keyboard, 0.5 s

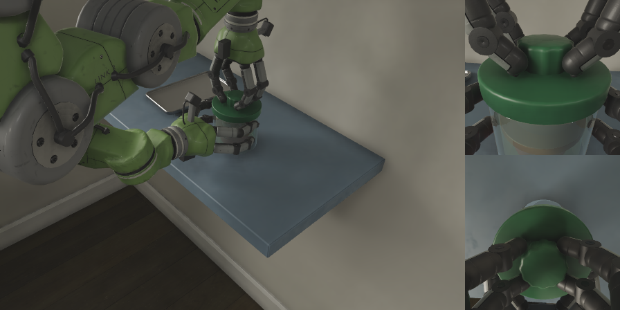R 29 474 768, 0 100 0, 75 0 -66, 25, tips 19 -21 146, 18 21 146, -18 19 146, -18 -19 146. L 21 530 759, 67 19 72, 73 0 -68, 89, tips 19 53 147, 18 -52 147, -18 -51 146, -18 52 147. Base. Camera 1446, 3 63 78, 100 -4 0

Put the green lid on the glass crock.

R> r1 z26 thumb 0 -9 0 index 0 16 0 middle 0 16 0 ring 0 -18 0 L> x15
